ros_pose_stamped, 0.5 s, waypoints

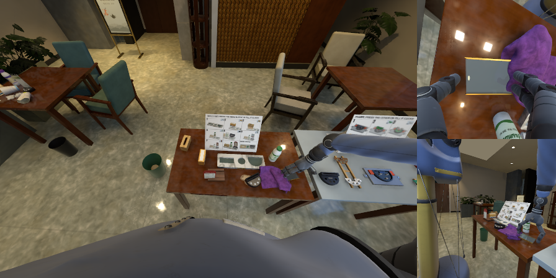R 575 -565 799, -6 15 -99, -30 94 16, 111, tips 0 -68 176, 15 66 178, -15 67 178. Base. Camera 129 -4 1742, 59 5 -80, 8 -100 -1
pose: {position: {x: 0.5748, y: -0.5646, z: 0.7993}, orientation: {x: 0.151, y: -0.985, z: -0.079, w: 0.016}}
gripper: {position: 0.1115}
thumb: {thumb_x: 0.0000, thumb_y: -0.0675, thumb_z: 0.1762}
index: {index_x: 0.0152, index_y: 0.0661, index_z: 0.1779}
middle: {middle_x: -0.0152, middle_y: 0.0667, middle_z: 0.1777}
base: {forward: 0.0000, left: 0.0000, turn_left: 0.000}

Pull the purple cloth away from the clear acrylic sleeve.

pose: {position: {x: 0.5746, y: -0.5649, z: 0.7957}, orientation: {x: 0.152, y: -0.986, z: -0.062, w: 0.013}}
gripper: {position: 0.1102}
thumb: {thumb_x: 0.0000, thumb_y: -0.0683, thumb_z: 0.1765}
index: {index_x: 0.0152, index_y: 0.0656, index_z: 0.1781}
middle: {middle_x: -0.0152, middle_y: 0.0644, middle_z: 0.1785}
